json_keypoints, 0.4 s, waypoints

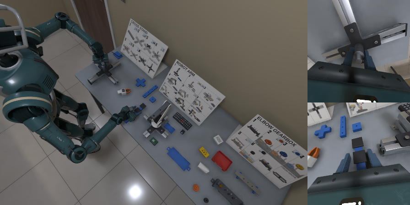R 558 -202 33, 75 34 -57, 41 -91 -1, 51. L 416 225 85, 0 0 -100, -98 18 0, 29. Base. Camera 438 -701 1158, 20 41 -89, 93 -35 5
{"right": {"points": [467.8, -242.3, 101.4, 543.3, -169.1, 33.4, 572.2, -234.2, 32.8]}, "left": {"points": [415.7, 225.2, 204.9, 391.5, 229.8, 84.9, 439.7, 221.0, 84.8]}, "base": [0.0, 0.0, 0.000]}

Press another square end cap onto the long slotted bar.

{"right": {"points": [468.3, -242.6, 101.7, 548.6, -180.2, 33.7, 567.9, -223.7, 33.3]}, "left": {"points": [416.0, 225.1, 206.0, 397.7, 228.5, 86.1, 433.0, 222.1, 85.9]}, "base": [0.1, -0.1, 0.000]}
